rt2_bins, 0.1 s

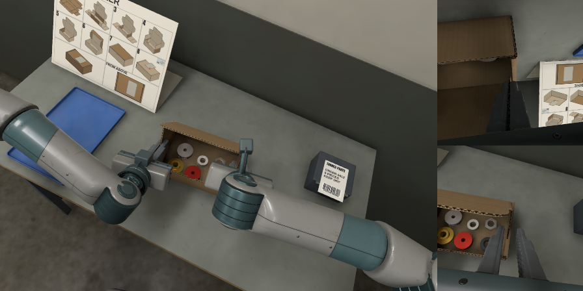R 589 -234 174, 63 -7 -77, -8 -100 2, 21. L 633 -21 114, 84 -7 -54, 6 100 -3, 2. Camera 266 -156 806, 51 -2 -86, 20 -97 14

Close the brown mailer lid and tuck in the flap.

0 126 119 133 123 137 136 204 128 128 128 128 128 128 255
